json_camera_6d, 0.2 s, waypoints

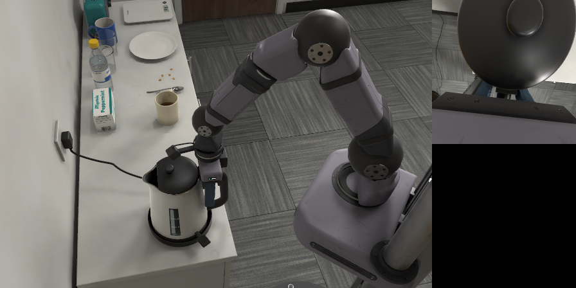R -21 132 1078, -2 67 74, -16 -74 66, 46. Camera 1007, 1 -67 -75
{"arm": {"position": [-0.021, 0.132, 1.078], "rotation": [-0.987, 0.106, -0.119, -0.158, -0.736, 0.658], "gripper": 0.046}}

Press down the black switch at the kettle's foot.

{"arm": {"position": [-0.017, 0.131, 1.077], "rotation": [-0.987, 0.102, -0.123, -0.158, -0.736, 0.658], "gripper": 0.050}}
